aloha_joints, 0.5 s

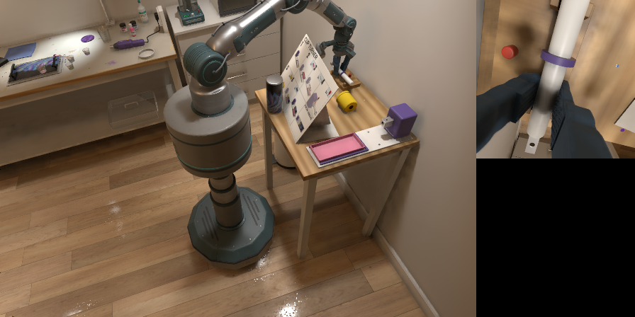R joints -13 67 64 0 49 -75, 714 155 887, 0 0 -100, -100 5 0, 18. Torso joints 302. Base. Camera -138 -992 1843, 16 64 -75, 93 -34 -10
[-0.221, 1.162, 1.124, 0.007, 0.852, -1.303, 0.20, 0.302, 0.000, 0.000, 0.000]

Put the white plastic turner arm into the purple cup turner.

[-0.159, 1.024, 1.210, 0.006, 0.903, -1.361, 0.00, 0.303, 0.000, 0.000, 0.000]
